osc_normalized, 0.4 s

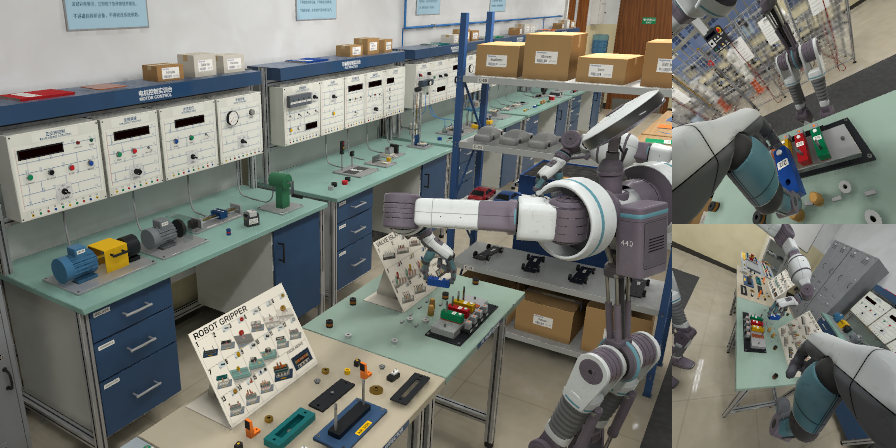R 597 -401 383, 0 0 -100, 17 99 0, 22, tips 24 29 133, 25 88 135, 9 54 92. L 572 185 165, 0 1 -100, 78 62 1, 52, tips 21 -9 153, 21 -107 155, 9 -55 79. Base. Camera -1105 1653 1169, 81 -49 -34, -52 -86 0

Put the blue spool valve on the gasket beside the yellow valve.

[0.000, 0.000, 0.000, 0.000, 0.000, 0.000, 0.63, 0.000, 0.000, 0.000, 0.000, 0.000, 0.000, 0.000, 0.000, 0.000, -0.181, -0.544, -0.081, -0.005, 0.006, -0.287, 0.39, 0.000, 0.000, 0.000, 0.000, 0.000, 0.000, 0.000, 0.000, 0.000, 0.000, 0.000, 0.000]
